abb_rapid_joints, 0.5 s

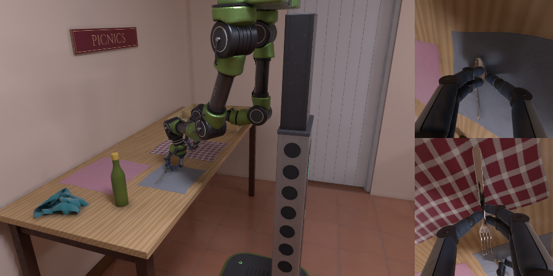R joints 7 -6 98 -10 -53 -165, 488 -286 57, 0 0 -100, -95 32 0, 2, tips 0 -10 145, 12 9 146, -12 9 146. L joints -35 18 65 9 -96 35, 510 -60 27, 41 1 -91, -91 0 -41, 3, tips 0 12 145, 12 -8 146, -12 -8 146. Torso joints 760. Base. Camera -222 1261 726, 35 -87 -34, -93 -36 -3
T_ROB_R: MoveAbsJ [6.9,-6.1,98.4,-9.6,-53.1,-165.1], vmax, fine, tool0;
T_ROB_R: g_MoveTo 2.1;
T_ROB_R: Set_thumb [0.0,-10.2,144.6];
T_ROB_R: Set_index [11.5,9.3,146.2];
T_ROB_R: Set_middle [-11.5,8.7,146.4];
T_ROB_L: MoveAbsJ [-35.1,18.4,64.8,8.9,-96.2,35.3], vmax, fine, tool0;
T_ROB_L: g_MoveTo 3.0;
T_ROB_L: Set_thumb [0.0,12.3,145.1];
T_ROB_L: Set_index [11.5,-8.0,145.8];
T_ROB_L: Set_middle [-11.5,-7.7,145.8];
Set_torso [759.7];
Set_base [0.0,0.0,0.0];

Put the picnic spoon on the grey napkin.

T_ROB_R: g_MoveTo 0.0;
T_ROB_R: Set_thumb [0.0,-2.5,141.8];
T_ROB_R: Set_index [11.5,2.6,143.3];
T_ROB_R: Set_middle [-11.5,1.7,143.3];
T_ROB_L: MoveAbsJ [-35.0,17.7,67.3,9.2,-97.6,35.4], vmax, fine, tool0;
T_ROB_L: g_MoveTo 22.1;
T_ROB_L: Set_thumb [0.0,20.6,145.0];
T_ROB_L: Set_index [11.5,-18.3,146.2];
T_ROB_L: Set_middle [-11.5,-18.4,146.2];
Set_base [-0.1,0.0,0.0];
